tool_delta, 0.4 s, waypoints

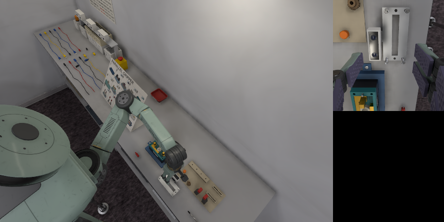R 57 963 310, -1 100 1, -76 0 -65, 69. Base. Camera 1094, 2 81 59, 100 -3 0

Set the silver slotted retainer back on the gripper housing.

R546515532500501500503 B500500500
